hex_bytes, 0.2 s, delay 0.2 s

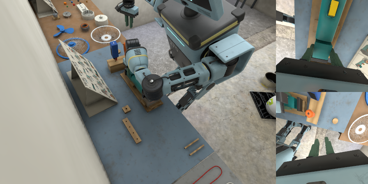R -41 592 976, 0 100 0, -85 0 53, 20. L -15 785 746, 0 100 0, -85 0 -52, 50. Base. Camera 861, 2 81 59, 100 -3 0

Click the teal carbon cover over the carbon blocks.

800800800800800800D138087FB81E8008008009D2800800800
